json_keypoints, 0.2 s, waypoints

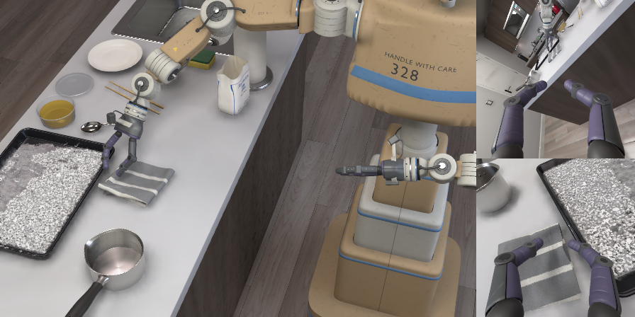R 442 -758 959, 73 -16 -66, -38 -91 -19, 40, tips 0 -29 146, 0 28 146. L 345 -159 1032, 14 -97 -20, -66 7 -75, 28, tips 0 22 146, 0 -22 147. Camera 1513 -12 2239, -66 -24 -71, -32 95 -2
{"right": {"points": [354.3, -737.9, 1038.0, 453.7, -730.3, 964.7, 430.9, -785.0, 952.9], "thumb": [0.0, -28.5, 145.8], "index": [0.0, 28.4, 146.2]}, "left": {"points": [328.6, -42.2, 1056.6, 329.2, -157.0, 1014.2, 360.7, -160.1, 1050.0], "thumb": [0.0, 22.4, 145.8], "index": [0.0, -22.0, 147.0]}}

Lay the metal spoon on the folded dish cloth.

{"right": {"points": [355.2, -740.0, 1064.1, 454.4, -734.2, 990.3, 431.0, -789.1, 979.4], "thumb": [0.0, -28.9, 146.1], "index": [0.0, 29.2, 146.1]}, "left": {"points": [328.5, -42.2, 1056.6, 329.0, -156.9, 1014.2, 360.7, -160.1, 1050.2], "thumb": [0.0, 22.4, 145.9], "index": [0.0, -21.9, 147.0]}}
